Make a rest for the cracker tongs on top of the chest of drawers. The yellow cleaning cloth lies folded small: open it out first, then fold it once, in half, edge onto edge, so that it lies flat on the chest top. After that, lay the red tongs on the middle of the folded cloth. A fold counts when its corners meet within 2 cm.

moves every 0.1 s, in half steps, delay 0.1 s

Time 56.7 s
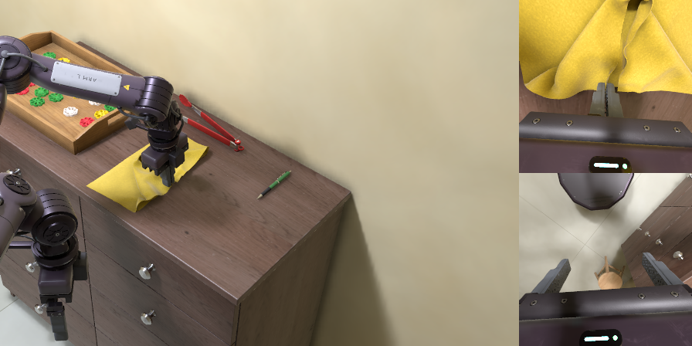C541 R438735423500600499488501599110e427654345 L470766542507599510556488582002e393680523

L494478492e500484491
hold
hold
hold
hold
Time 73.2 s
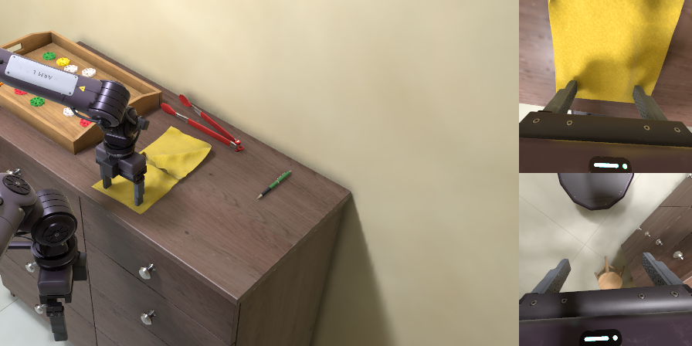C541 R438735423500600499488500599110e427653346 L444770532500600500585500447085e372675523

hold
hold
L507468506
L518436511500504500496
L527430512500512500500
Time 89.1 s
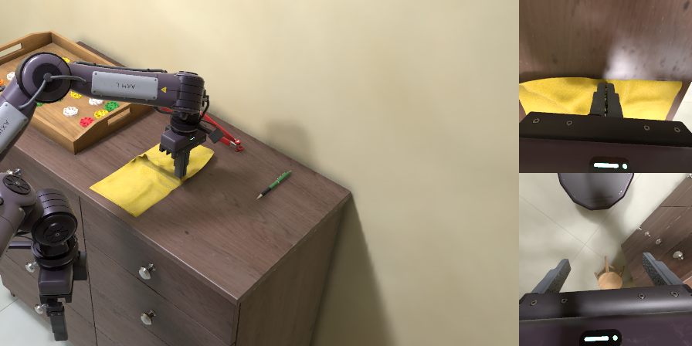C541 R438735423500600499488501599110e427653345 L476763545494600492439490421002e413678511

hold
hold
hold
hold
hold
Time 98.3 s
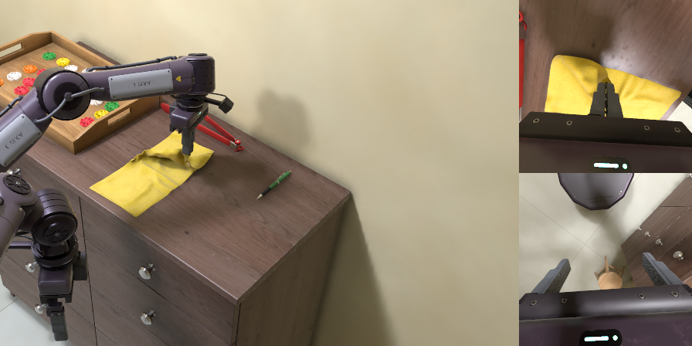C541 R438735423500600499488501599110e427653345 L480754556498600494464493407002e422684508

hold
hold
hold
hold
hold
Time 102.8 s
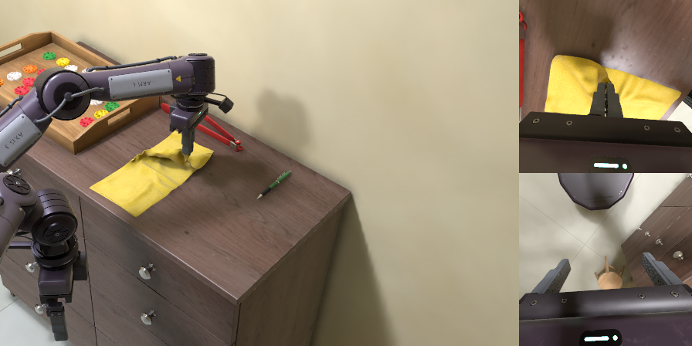C541 R438735423500600499488501599110e427653345 L480754556498600494464493407002e422684508

hold
hold
hold
hold
hold
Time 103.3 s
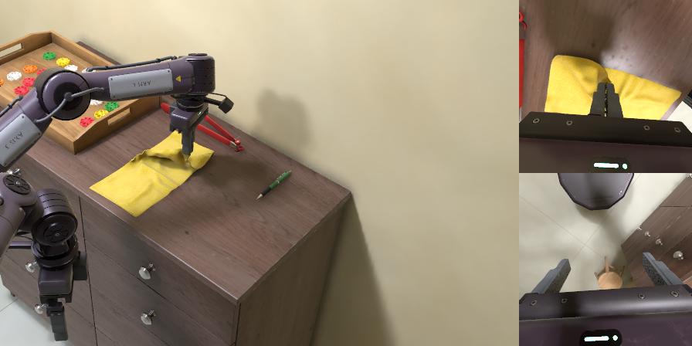C541 R438735423500600499488501599110e427653345 L480754556498600494464493407002e422684508

hold
hold
hold
hold
hold
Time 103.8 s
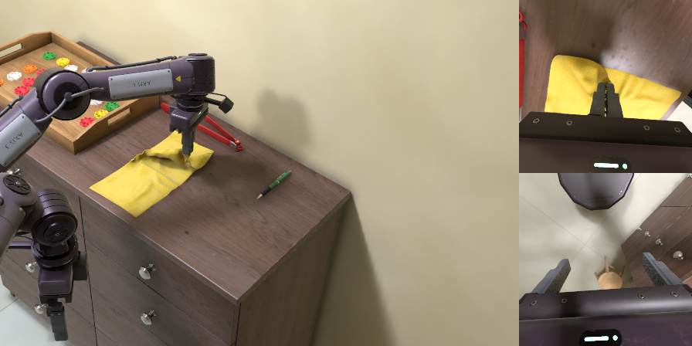C541 R438735423500600499488501599110e427653345 L480754556498600494464493407002e422684508

hold
hold
hold
hold
hold
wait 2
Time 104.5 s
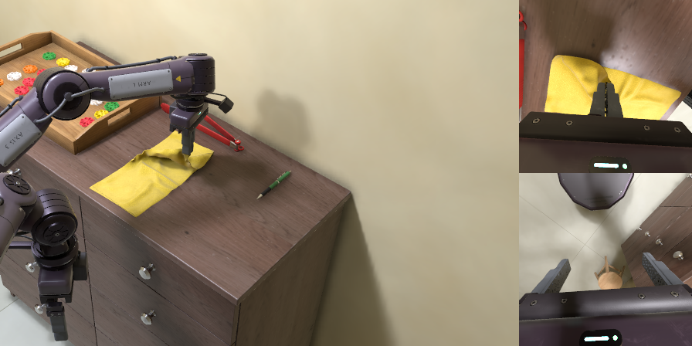C541 R438735423500600499488501599110e427653345 L480754556498600494464493407002e422684508

L497486517509480491500e471488518
L498472534518458481500e438474537
L497466541521450477500e433478537
L497468541520450480500
L498478543514448483500
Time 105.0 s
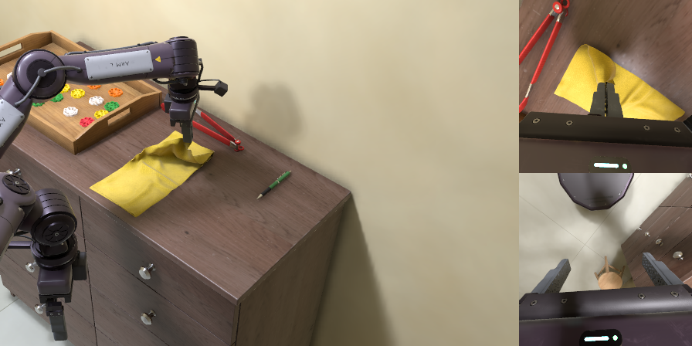C541 R438735423500600499488501599110e427654345 L479749564511599507493508401002e410680514

L494490545508446488500
L488502545500444491500
L486510546494444492500
L481522546494444492500
L480530542494444492500e514524507
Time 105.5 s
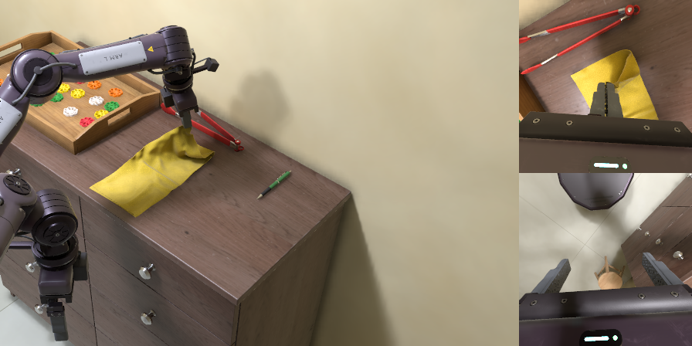C541 R438735423500600499488500599110e427654345 L477749577514598516544508411002e408683518

L476538539494446492500e511526510
L475544538495452494500e506530513
L473550528498466496500e495530518
L473548517499480498500
L481530506499490498500
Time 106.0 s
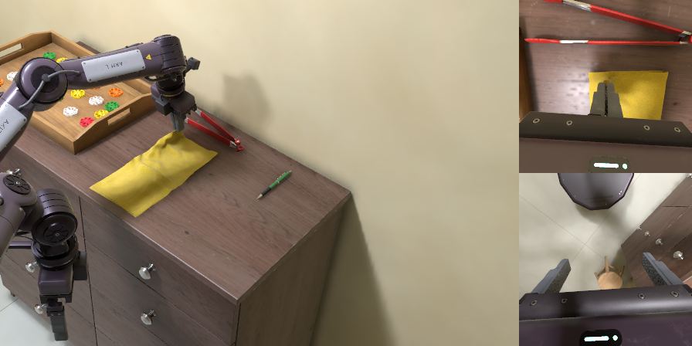C541 R438735423500600499488501599110e427653345 L471761587512598517577501436001e408689521

hold
L498498496502500499500
hold
L497498497
L495498498
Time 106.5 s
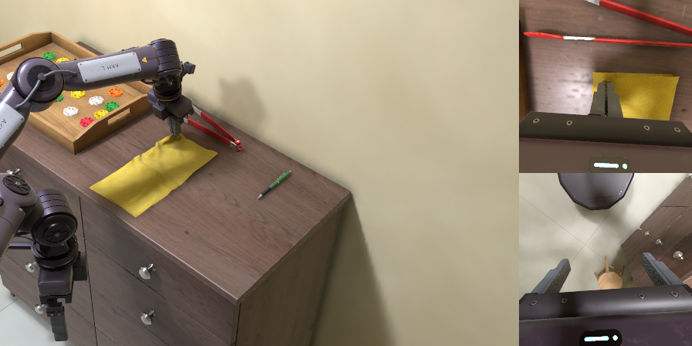C541 R438735423500600499488500599110e427653345 L470764588513598517579501438001e405691523

L491506504
L488512512
L487516515
L489516514500500500519
L493510508
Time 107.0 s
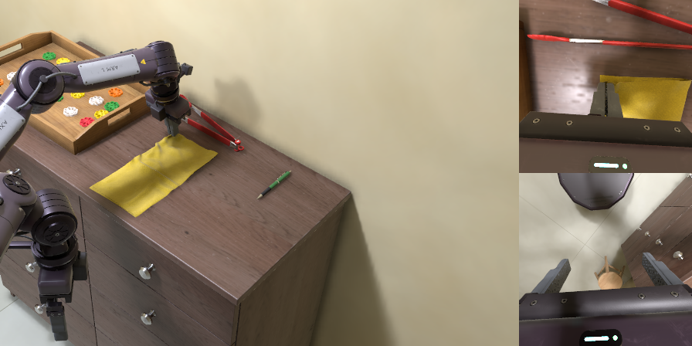C541 R438735423500600499488501599110e427653345 L468768591512598517579501438001e405693524

L496502500
hold
hold
hold
hold
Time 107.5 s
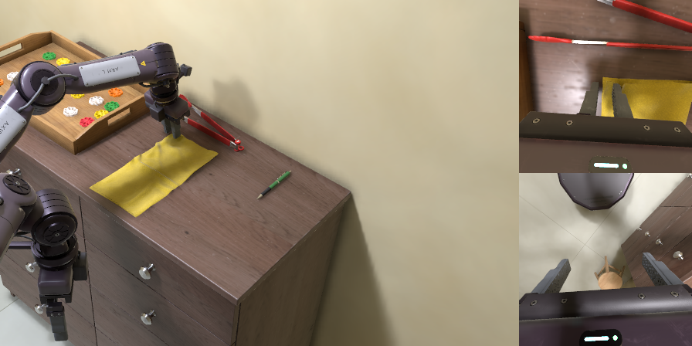C541 R438735423500600499488501599110e427653345 L467769592512598517579501438020e406694524

L497496497
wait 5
L498496496
hold
hold
hold
L498464496
L501436497499496498505
L511444500499476492500
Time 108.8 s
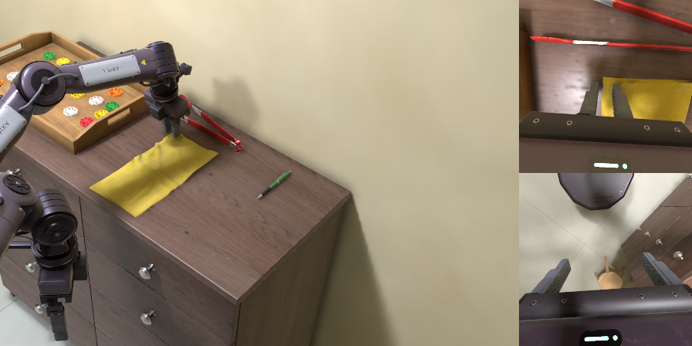C541 R438735423500600499488501599110e427653345 L467768592512598517579501438020e406693524

L521472503495454485512e525506488
L527490507491442480500e523512492
L531494510492440477518e517510494
L531496510492438477500e514510496
L530494508492436477507e512510497
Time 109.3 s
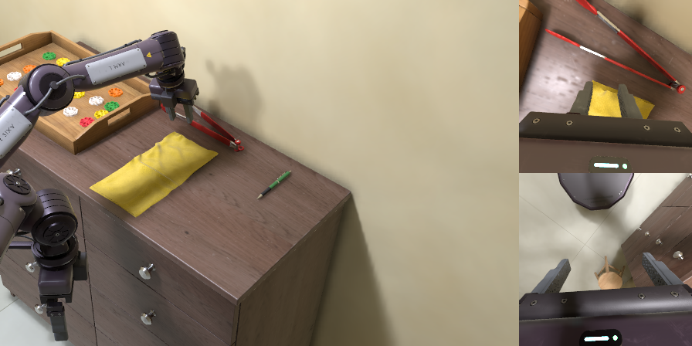C541 R438735423500600499488501599110e427653345 L473758594518597518595488470038e411692521

L533494509492436477500e515512495
L533496509492436477506e517514494
L531496510492436477500e518510492
L531494510492438477507e518512492
L529494511492438477500e524516489
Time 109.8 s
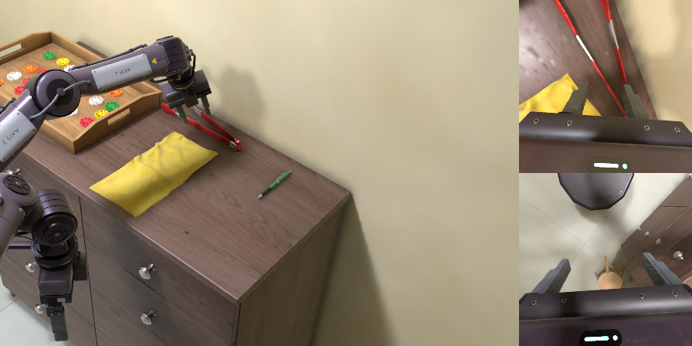C541 R438735423500600499488501599110e427654345 L483757598526593525587466535051e414694520

L526494510493440479500e525518488
L517496503496462486500
hold
hold
hold
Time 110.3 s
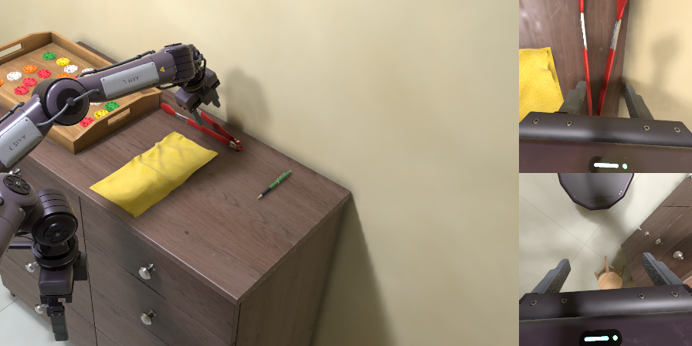C541 R438735423500600499488501599110e427654345 L490757600528591531561458568058e418696518

hold
L489504490494492507464e524520489
L484510483486484513500e534526482
L487516482485484511500e525520487
L486520484491488509500e511512495
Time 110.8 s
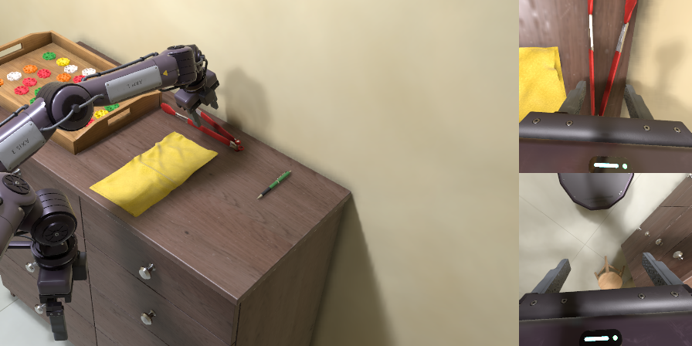C541 R438735423500600499488501599110e427653345 L488758599524593529559462571058e421698516

L489528490495494504500e503510501
L493530494e500512504
L496528495e500510504
L498524495e501508502
L496514495e501508502
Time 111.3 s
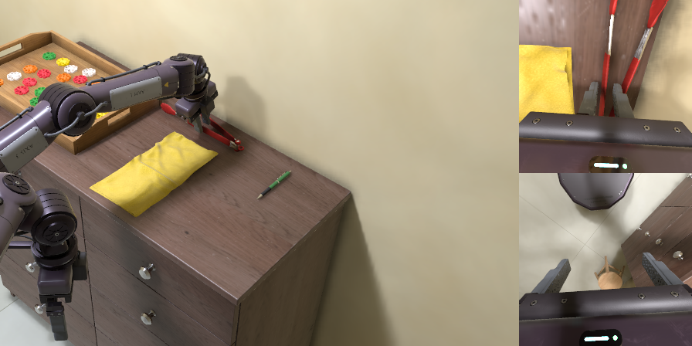C541 R438735423500600499488501599110e427653345 L487766597517596524556471578022e421699516

Le501508502
hold
hold
L497496497500500500478
hold
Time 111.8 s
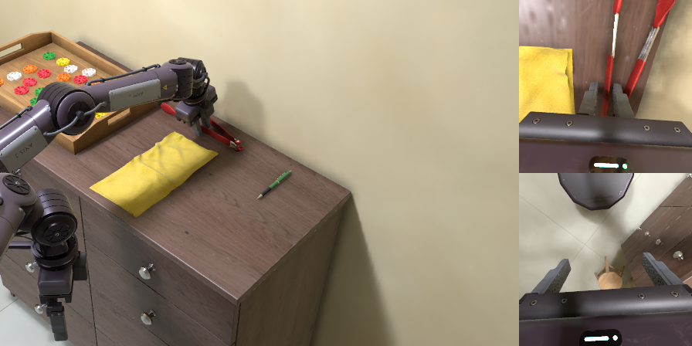C541 R438735423500600499488501599110e427654345 L487768597517596524556470578022e421699516

hold
hold
hold
hold
L498494496
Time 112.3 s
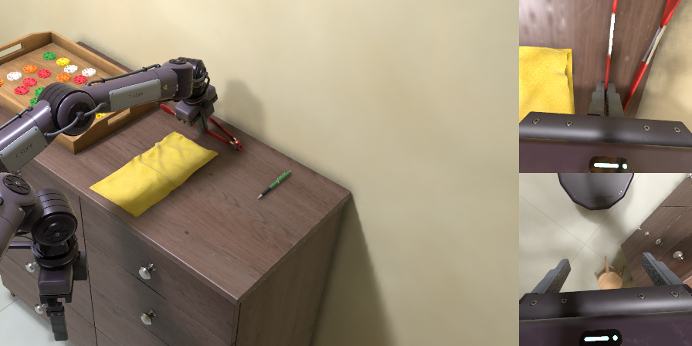C541 R438735423500600499488501599110e427654345 L487768597517596524556471578003e421699516

L498482495
L495466494
L488456483
L480456472
L476456462
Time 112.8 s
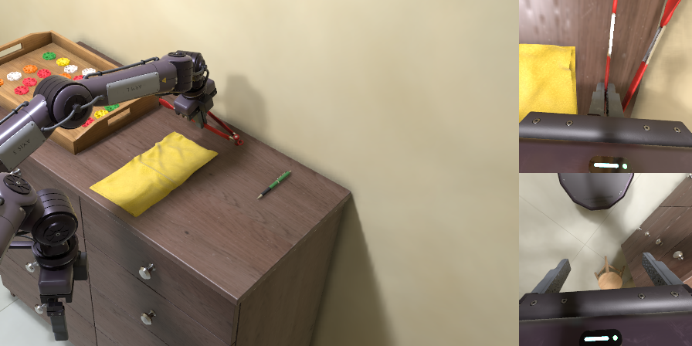C541 R438735423500600499488501599110e427654345 L486762595517596524556471578003e420694516

L476460462
L485474476
L493490490
hold
hold
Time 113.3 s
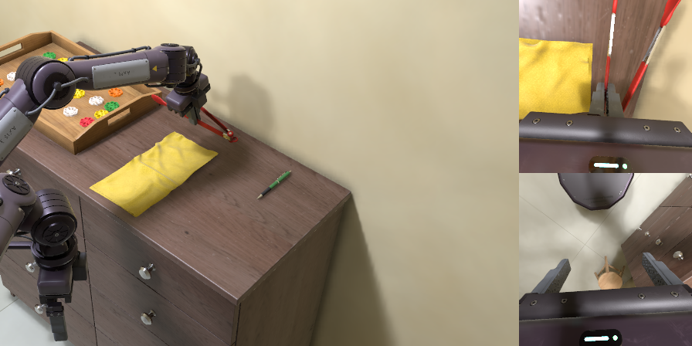C541 R438735423500600499488501599110e427654345 L482756589517596524556471578003e413683514

hold
hold
hold
L498494496
hold
hold
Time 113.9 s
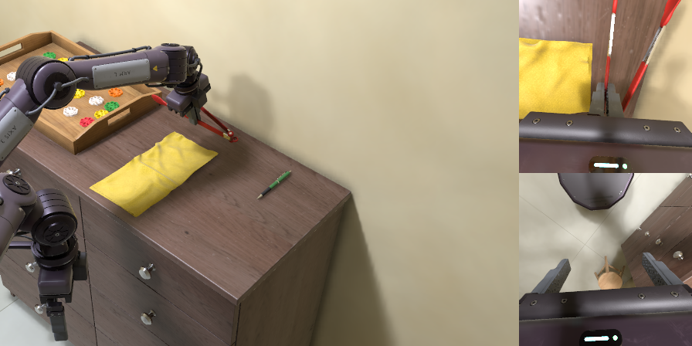C541 R438735423500600499488501599110e427654345 L482755589517596524556471578003e413682514

hold
L486496484500518504500
L477496469499538507500
L471496460499544507500
L471496460498542510500
L472496462498542510500
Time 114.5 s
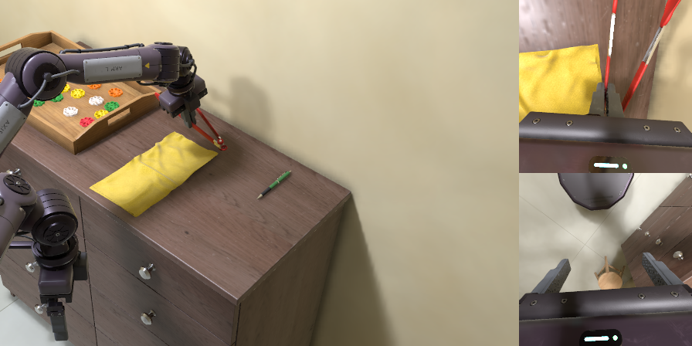C541 R438735423500600499488501599110e427654345 L479755585518596520570473566003e408677514

L475496463498544510500
L473496464498542510500
L472496462498542510500e486488498
L472496462498542510500e482494504
L473496464498542510500e484494503
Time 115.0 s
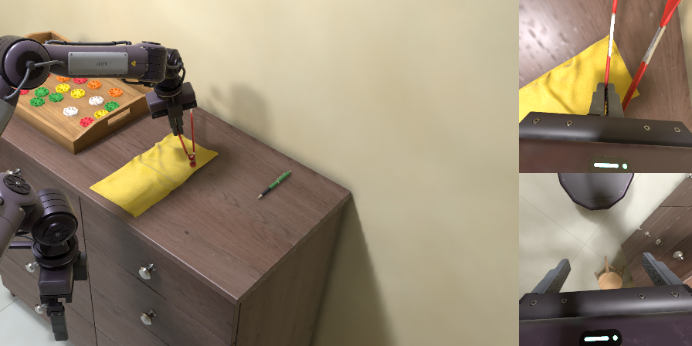C541 R438735423500600499488501599110e427654345 L472755575515598511594483529003e402671512

L473496464498544510500e487494501
L472496462498544510500e487496501
L472496462498542510500e488496499
L471496465498542510500e491496500
L471496465498544510500e491496500
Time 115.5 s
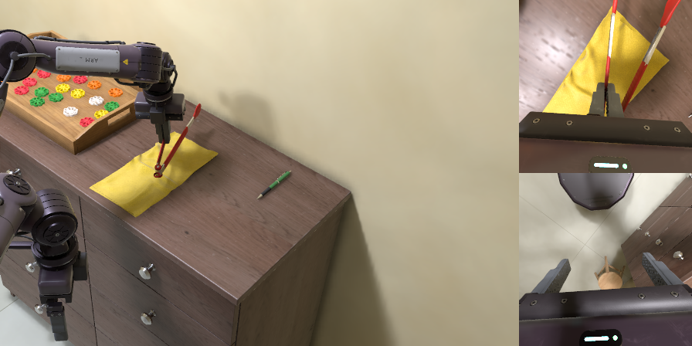C541 R438735423500600499488501599110e427654345 L464755565509600504599492489003e397668512

L473498464497542508500e492496501
L474500468497540508500e493500503
L476508471499538507500e496506506
L485524481500522504500e497518517
L491538491501506502500e501528526
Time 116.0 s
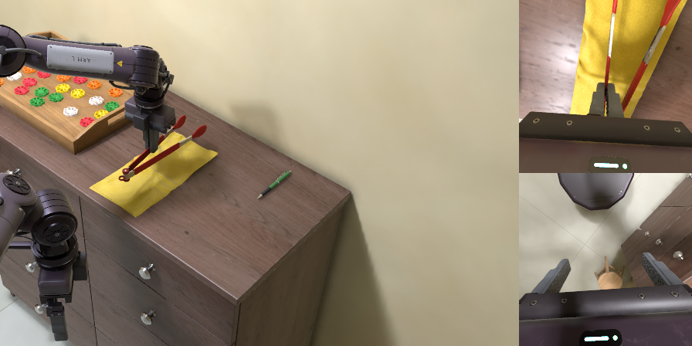C541 R438735423500600499488501599110e427654345 L458755558502600500589498454003e393667513

L497538497e504526523
L498530496500500500500
L498522496
L497518497
L497510499
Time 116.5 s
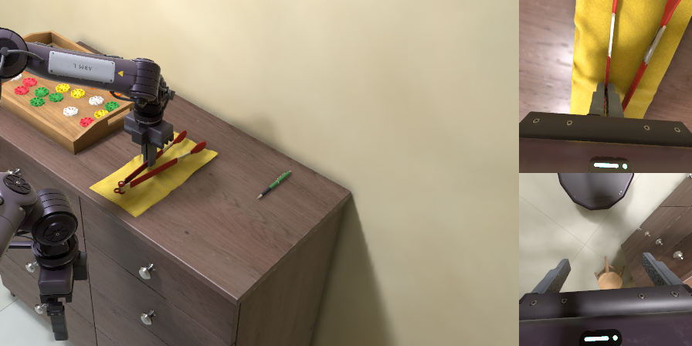C541 R438735423500600499488501599110e427654345 L457765556500600500586500449003e392672518

L499502498
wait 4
L497498499
hold
L499498498
L499498498
hold
hold
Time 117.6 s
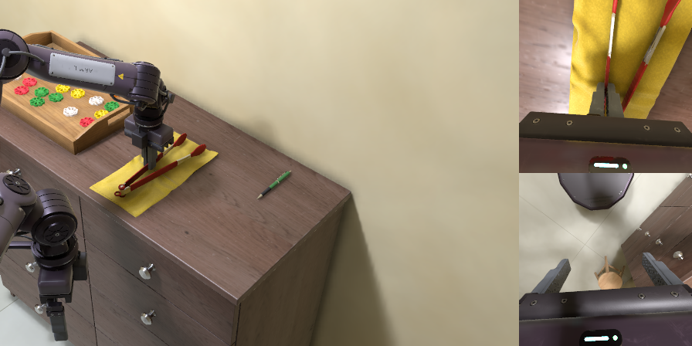C541 R438735423500600499488501599110e427654345 L457767556500600500586500449003e392673518

L495498494
L493500490
hold
L496500495498502501517
hold
hold
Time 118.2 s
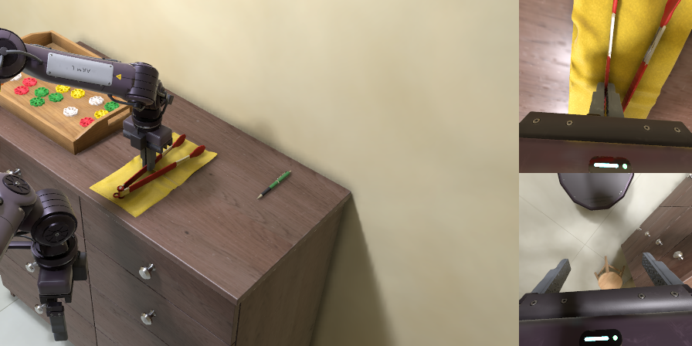C541 R438735423500600499488501599110e427654345 L456768555501600500586499448003e391673518

hold
hold
hold
hold
hold
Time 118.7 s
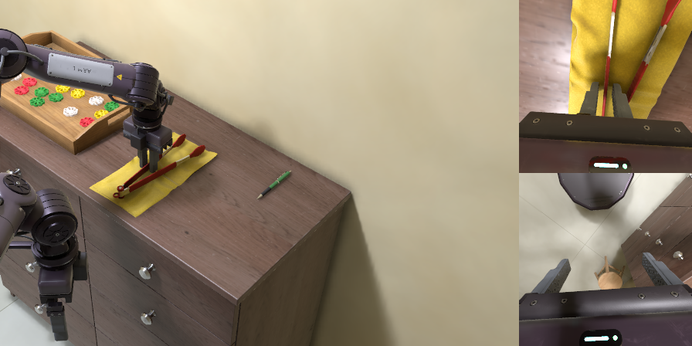C541 R438735423500600499488501599110e427654345 L456768555500600499585499448020e391673518

L497470499503498501500
L497444499
L498432496
L499434492500500500504e500488489
L496440477
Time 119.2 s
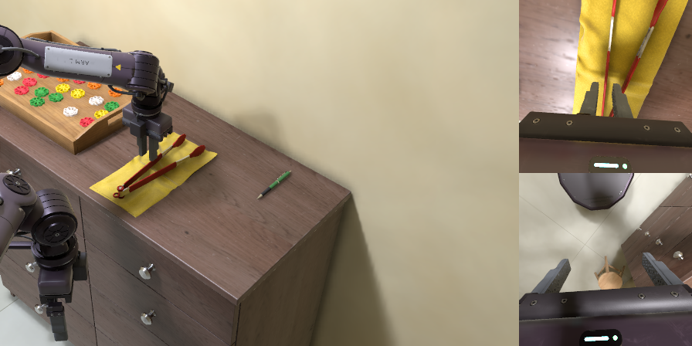C541 R438735423500600499488501599110e427654345 L456757555500600501586501449020e391669515

L494450459500500500511
L493456435
L491462416500500500511
L489464408
L489466408500500500508
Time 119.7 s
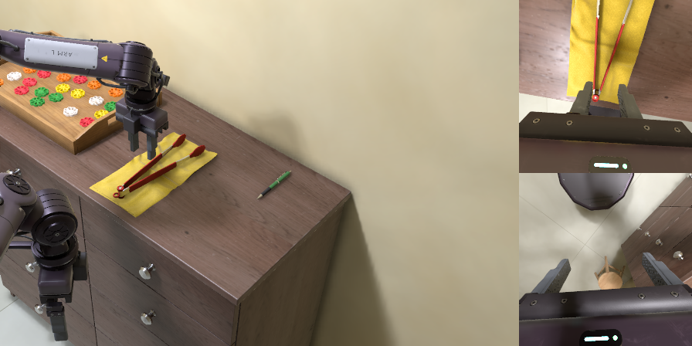C541 R438735423500600499488501599110e427654345 L455745539500600501586500449038e384664512

L491466407
L491466407498500501507
L490466410
L489466408498500501507
L491466407
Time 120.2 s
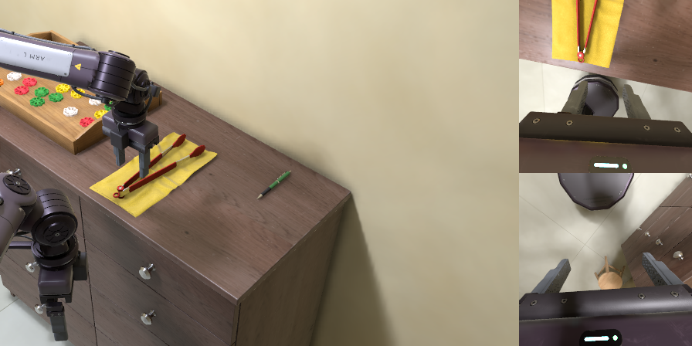C541 R438735423500600499488501599110e427653346 L453737517500600501586500449053e377660508

L492468414
L493480446
L496492482
hold
hold
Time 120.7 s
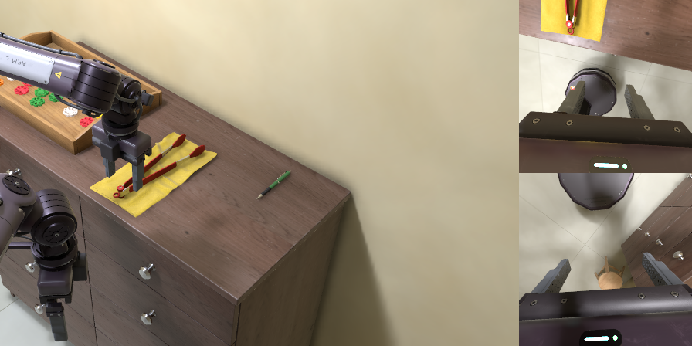C541 R438735423500600499488501599110e427653346 L452730501500600500586500449060e375657505

hold
hold
L498498496
L498500496
hold
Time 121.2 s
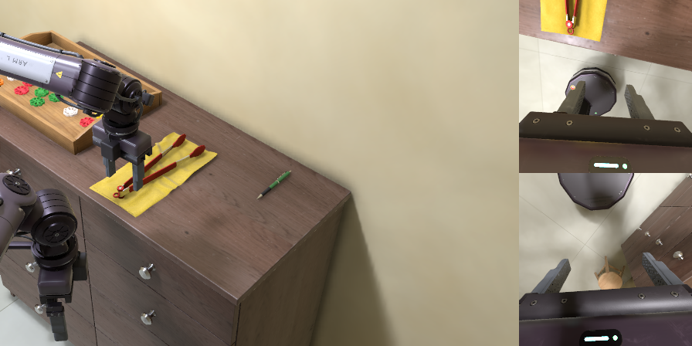C541 R438735423500600499488501599110e427653346 L452730501500600500586500449060e375657505

hold
hold
L498498496
hold
hold
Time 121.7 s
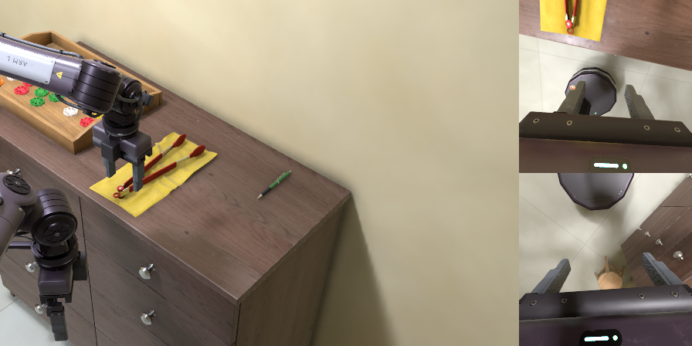C541 R438735423500600499488501599110e427653346 L452731500500600500586500449060e375657505

hold
hold
hold
hold
hold
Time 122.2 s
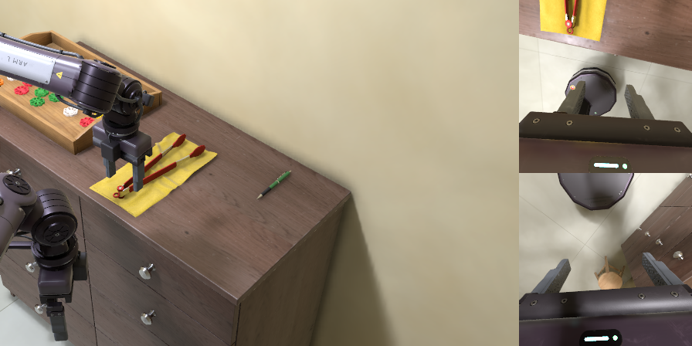C541 R438735423500600499488501599110e427653346 L452731500500600500586500449060e375657505

done
